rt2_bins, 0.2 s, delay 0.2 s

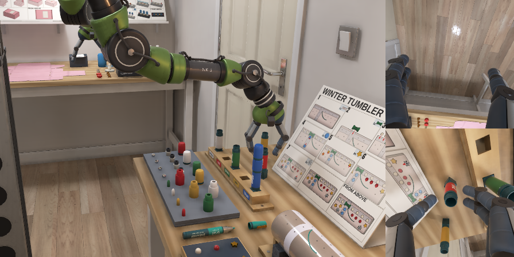R 621 -235 71, 0 0 -100, -94 34 0, 43, tips 0 -31 145, 12 30 147, -12 30 147. L 253 741 198, 0 0 -100, -100 0 0, 126, tips 0 75 145, 12 -74 147, -12 -74 147. Base. Camera 22 -1178 519, 34 88 -33, 93 -36 2

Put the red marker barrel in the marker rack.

0 128 128 128 128 128 128 167 128 128 128 128 128 128 128 128 128 128 128 128 128 128 128 0 128 128 128 128 128 128 128 128 128 128 128 128
